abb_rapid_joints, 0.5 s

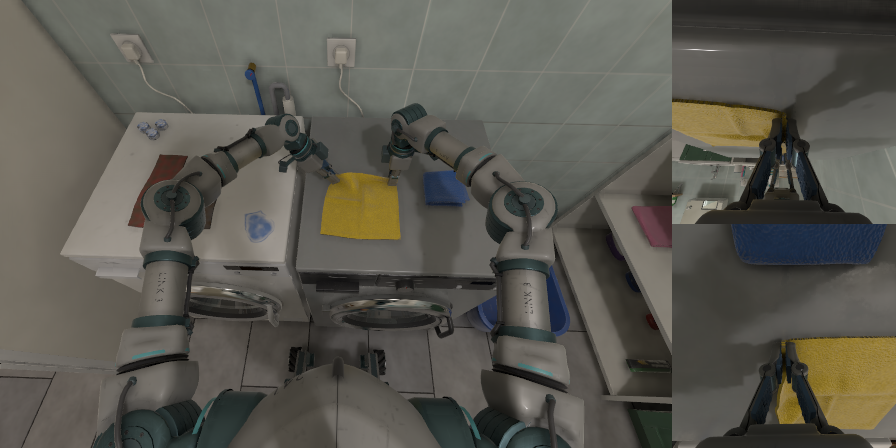R joints 104 16 -111 53 -72 79 -56, 659 -149 868, 0 1 -100, -100 0 0, 3. L joints 100 16 -109 52 137 -61 112, 657 24 875, 0 -57 -82, 100 -1 0, 4. Torso joints 274. Base. Head 2 61. Camera 118 2 1559, 49 1 -87, 3 -100 0
T_ROB_R: MoveAbsJ [103.8,16.3,-110.6,53.0,-72.5,79.5,-56.3], vmax, fine, tool0;
T_ROB_R: g_MoveTo 2.6;
T_ROB_L: MoveAbsJ [100.1,15.9,-109.4,52.2,137.4,-61.3,111.8], vmax, fine, tool0;
T_ROB_L: g_MoveTo 3.6;
Set_torso [273.5];
Set_base [0.0,0.0,0.0];
Set_head [1.7,60.6];

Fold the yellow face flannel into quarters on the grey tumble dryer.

T_ROB_R: MoveAbsJ [107.5,19.5,-110.1,60.7,-72.4,80.6,-52.1], vmax, fine, tool0;
T_ROB_R: g_MoveTo 0.0;
T_ROB_L: MoveAbsJ [103.8,19.5,-109.5,60.2,136.2,-60.0,116.4], vmax, fine, tool0;
T_ROB_L: g_MoveTo 0.0;
Set_base [-0.6,0.0,0.0];
